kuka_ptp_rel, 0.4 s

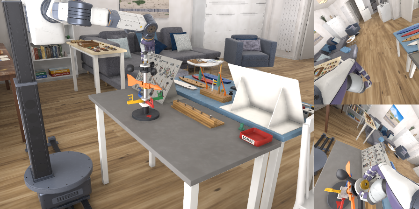R joints 62 90 -71 92 125 -66 -73, 440 -470 319, 0 0 -100, 43 90 0, 38, tips 15 20 124, 24 73 125, 6 73 126, -10 41 65, -21 39 60. L joints 49 101 -26 128 85 -76 57, 418 402 513, 5 -13 -99, -94 -35 0, 0, tips 15 -38 125, 16 -56 126, 6 -44 74, -10 -40 66, -22 -39 59. Torso joints 808. Base. Camera -224 -1683 598, 49 80 -36, 85 -52 0

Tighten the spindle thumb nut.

R: PTP_REL {A1 7.22, A2 -14.23, A3 -1.95, A4 -13.91, A5 -6.57, A6 -31.38, A7 -35.33}
R: GRIP(37.9)
L: PTP_REL {A1 0.11, A2 0.46, A3 -0.54, A4 0.19, A5 0.04, A6 0.63, A7 0.03}
L: GRIP(0.4)
SET_torso({t1 1.5})
